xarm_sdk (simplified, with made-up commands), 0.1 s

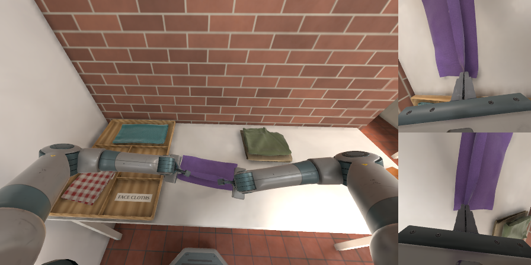R 491 -175 843, 40 -6 -91, 90 -15 41, 1. L 558 130 842, 42 -8 -90, -89 16 -43, 2. Base. Head 2 45. Camera 137 3 1588, 70 2 -71, 3 -100 0
right.set_servo_cartesian([491.2, -175.3, 843.3, 156.1, -0.1, 80.9])
right.set_gripper_position(7)
left.set_servo_cartesian([558.4, 129.9, 842.3, -154.8, 0.0, -100.2])
left.set_gripper_position(14)
base.move(0.0, 0.0, 0.0)
head.move(1.9, 45.0)

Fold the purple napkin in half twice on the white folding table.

right.set_servo_cartesian([478.3, -172.3, 828.3, 155.3, -0.3, 81.5])
right.set_gripper_position(0)
left.set_servo_cartesian([547.7, 132.5, 829.5, -153.3, 0.0, -100.2])
left.set_gripper_position(0)
base.move(-0.2, 0.0, 0.0)
